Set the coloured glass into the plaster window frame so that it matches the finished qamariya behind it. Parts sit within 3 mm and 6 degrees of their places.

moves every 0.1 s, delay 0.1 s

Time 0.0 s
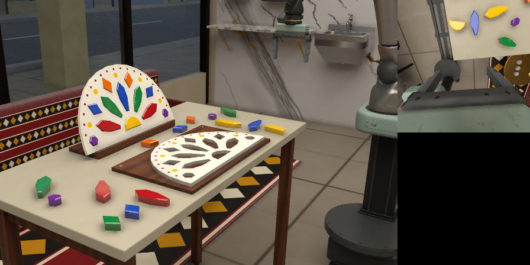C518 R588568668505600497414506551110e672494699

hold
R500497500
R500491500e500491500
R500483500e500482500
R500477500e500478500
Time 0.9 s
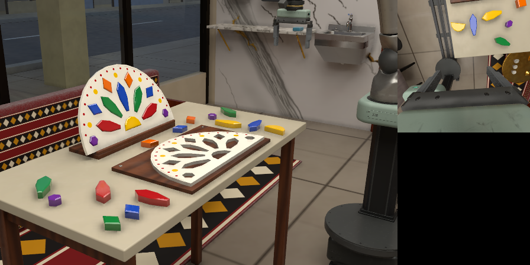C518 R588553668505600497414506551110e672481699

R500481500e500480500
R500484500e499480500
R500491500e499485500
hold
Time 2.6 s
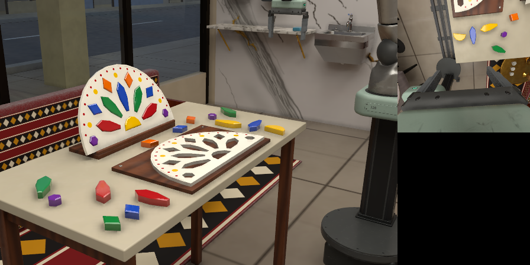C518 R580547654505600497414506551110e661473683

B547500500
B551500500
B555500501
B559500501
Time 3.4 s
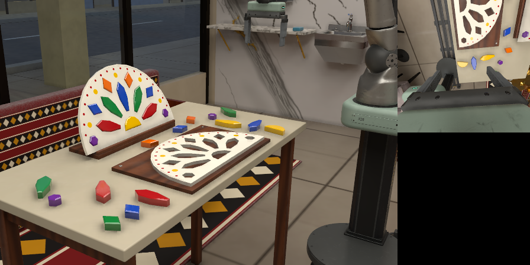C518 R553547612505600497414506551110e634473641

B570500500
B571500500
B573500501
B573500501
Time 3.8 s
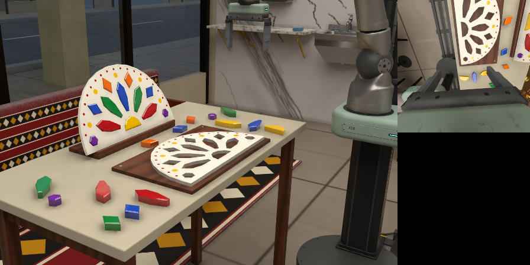C518 R536547586505600497414506551110e617473614

B573500500
B572500500
B571501500
B570501500
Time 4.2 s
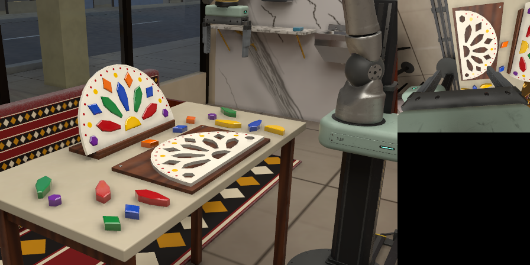C518 R519547558505600497414506551110e600473587

B568500500
B566500500
B564500500
B561500501
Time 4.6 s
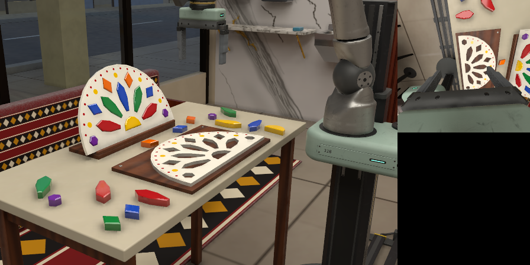C518 R503547533505600497414506551110e584473562

B557500501
B554500500
B550500500
B545500500
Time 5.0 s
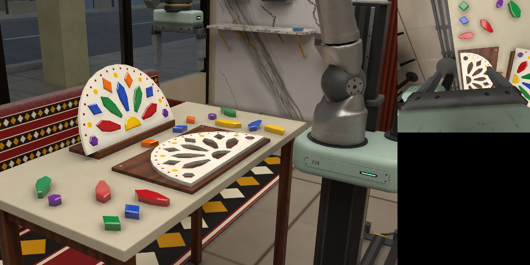C518 R489547512505600497414506551110e570473542

B540500500
B536500500
B532500500
B527500500
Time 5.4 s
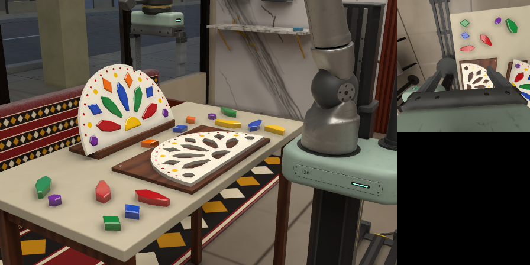C518 R480547497505600497414506551110e562473528

B521500500
B515500500
B510500500
hold
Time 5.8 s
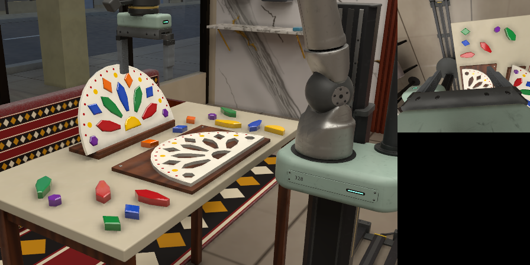C518 R475547490505600497414506551110e558473522

hold
hold
hold
hold
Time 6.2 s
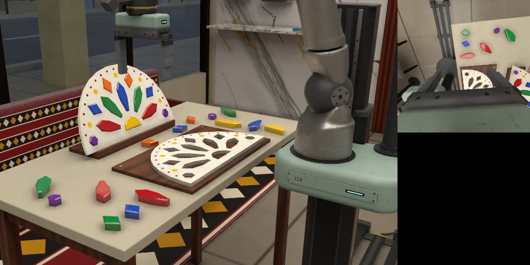C518 R475547490505600497414506551110e558473522

hold
R500502500500499500460
R499506499500498500460
R497515498500495500464
R496524497500492500500
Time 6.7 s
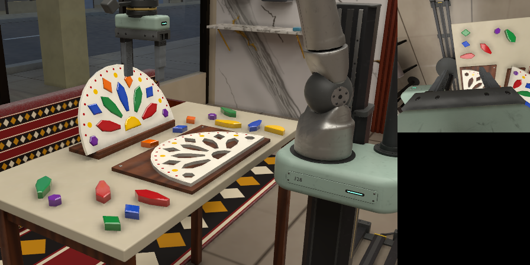C518 R475549490505600497413506548056e556473521

R495536497500489500500
R494546496500486500500
R494551495500485500500
R494553495500485500500
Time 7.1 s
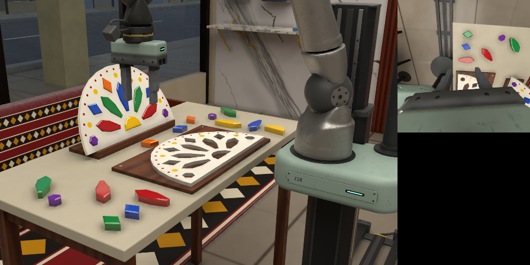C518 R473566488506600498405506532053e548476519

R494554495500485501500
R494555495500486501500
R494554495500486500500
R493553495500485500500
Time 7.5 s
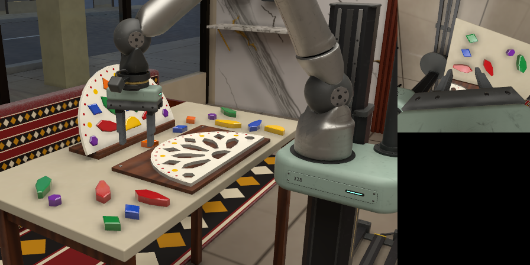C518 R471590487506600500401506510053e535483516

R494552496500486500500
R496549497499489501500
R497540498499493501500
R498529498500496500500
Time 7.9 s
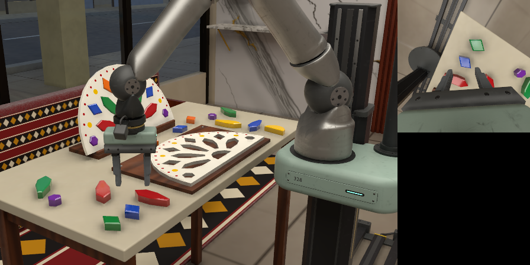C518 R469613486506600500401506491053e523492513

R499517498500498500500
R500508500
hold
hold
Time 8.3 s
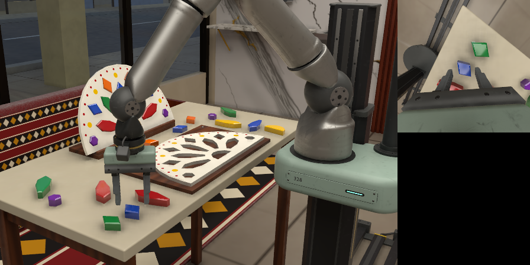C518 R469619485506600500401506488053e520495512

R500500500
hold
R500501500
R499504500500499500500
R499508500500498500500
R499510500
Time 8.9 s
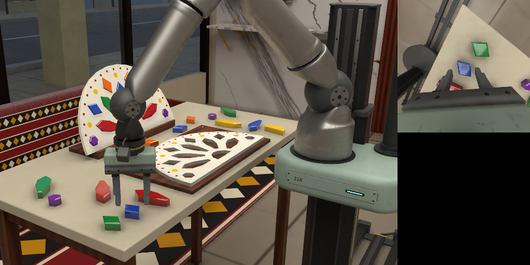C518 R469620486506600500401506487053e519496512

R499510500
R499507500
R500503500
R501501500
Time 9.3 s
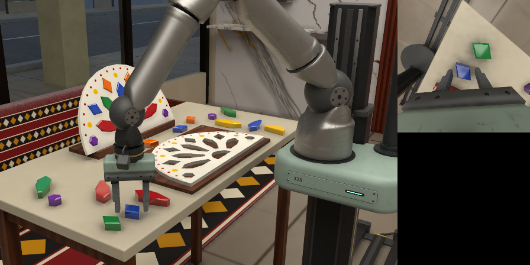C518 R468624486506600500401506486053e517498511

R501501500500500500471
hold
hold
hold
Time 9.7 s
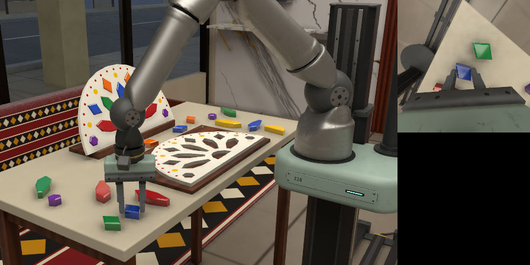C518 R469624486506600500401506486032e517498511

R500498500
R500490500
R500481501500500500490
R501476504
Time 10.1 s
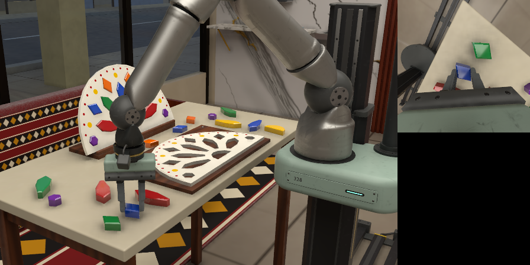C518 R469621486506600500401506486032e520495512

R502478507
R501486505
hold
hold
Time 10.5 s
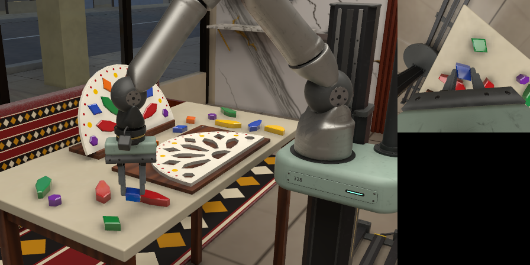C518 R469614488506600500401506486032e523492514

hold
hold
hold
R501499503500502500500
R502497507500505500500
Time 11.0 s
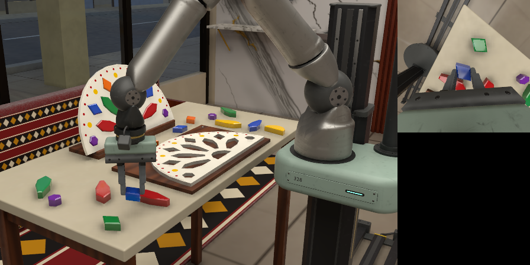C518 R469614488506600500401506487032e523492514

R504495516500513500500
R507495527500523500500
R511495537500531500500
R513496544500536500500
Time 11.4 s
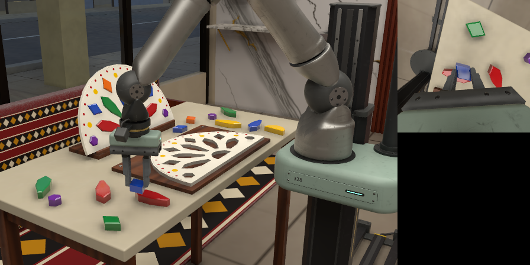C518 R471612498505600499402506520032e527488517

R513498547500539500500
R513500547500539499500
R513500546500539499500
R514500547501539500500
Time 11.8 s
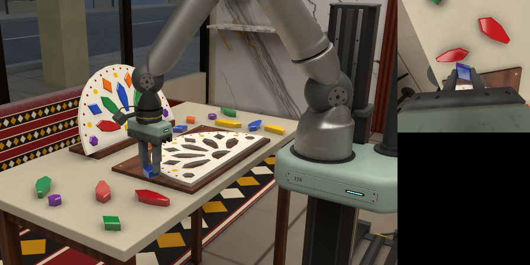C518 R475611518504600495430506572032e532484522

R514500547501539500500
R512500547500539500500
R512502547500539500500
R512506544500536500500
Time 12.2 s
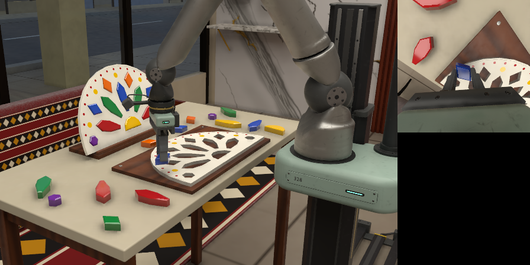C518 R478612539500600494484506598032e533483527

R510509536500529500500
R507511526501522499500
R504510515501513499500
R502507506500505500500
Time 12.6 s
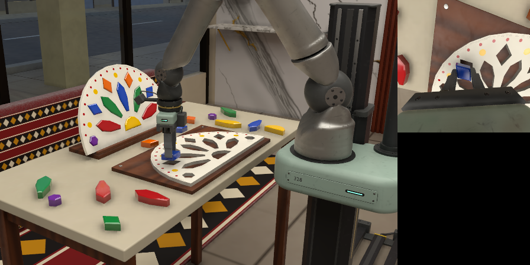C518 R480616552499600495518505598032e529486530

R501503502
hold
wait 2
R500501500
R499503501
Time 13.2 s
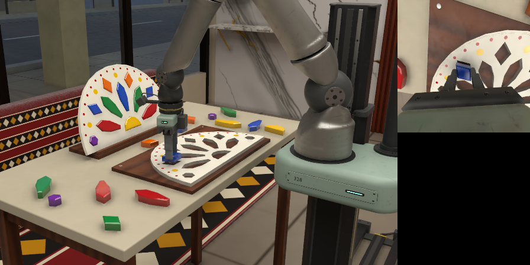C518 R480617553499600494519506598032e529486531

R499506501
R500508500
R500508500
R500507500
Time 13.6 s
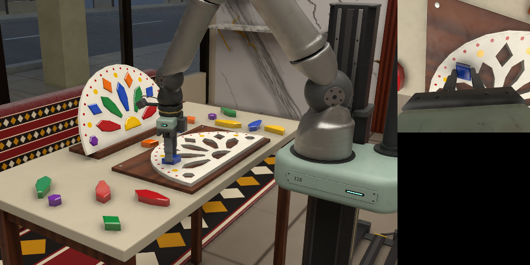C518 R480620553499600494519506598032e526488531

R500504500
hold
hold
R500500500500500500514
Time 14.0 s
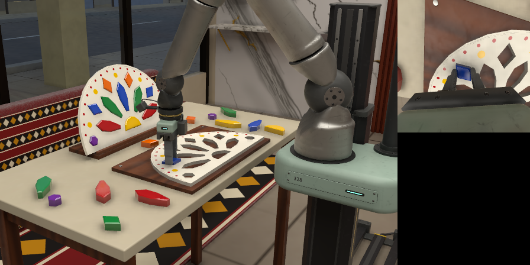C518 R480621553499600494519506598032e526488532

R500500500500500500509
hold
hold
R500498500
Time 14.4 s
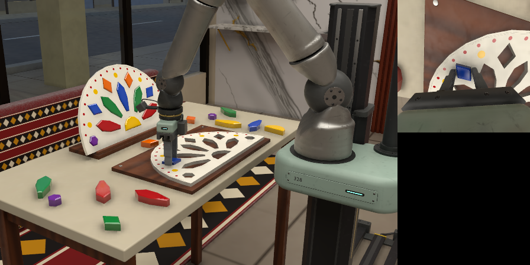C518 R480621553499600494519506598041e526488532

R500495500
R498490498
R495486496
R487485489500499500508
